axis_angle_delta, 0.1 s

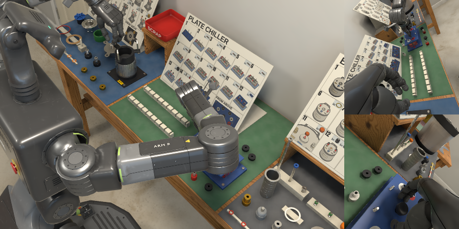R 478 -222 74, 0 1 -100, 19 -98 -1, 45, tips 15 20 124, 23 79 125, 7 79 124, -10 41 64, -22 40 57. L 402 266 263, 0 0 -100, -39 92 0, 14, tips 15 -32 124, 24 -61 126, 6 -61 125, -10 -40 66, -22 -40 59. Base. Camera -105 -747 1103, 41 53 -75, 79 -61 0

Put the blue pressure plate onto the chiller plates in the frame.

right position: 0.0 0.0 -0.1; rotation: 0.98 0.20 -0.06 0.1; gripper: 3.8; thumb: 0.1 1.0 -0.1; index: 0.0 -0.3 0.1; middle: 0.0 -0.3 0.0; ring: 0.0 -0.1 0.0; little: 0.1 0.0 0.1
left position: 0.0 0.0 0.0; thumb: 0.0 0.0 0.0; index: 0.0 0.0 0.0; middle: 0.0 0.1 0.0; ring: 0.0 0.0 0.0; little: 0.0 0.0 0.0
base: 0.0 0.0 0.0
